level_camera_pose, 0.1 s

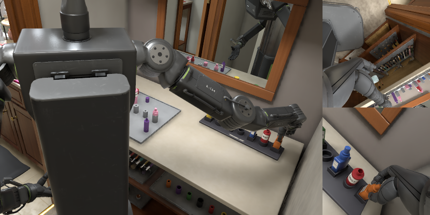R 575 715 895, 0 100 0, 53 0 85, 19, tips 13 22 104, 20 53 106, 5 54 106, -8 34 56, -17 33 50. L -328 806 702, 52 -22 82, -22 -97 -12, 81, tips 13 10 103, 18 -89 104, 3 -90 105, -11 -90 102, -24 -88 86. Base. Camera 1621, 4 56 83, 100 -8 0
R644679474500600500553500585019t500500500i500500500m500500500r500500500l500500500 L418701425552478582478403488081t500500500i500500500m500500500r500500500l500500500 B500500500

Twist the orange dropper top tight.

R644679474500600500555500583003t500502500i500497499m500499500
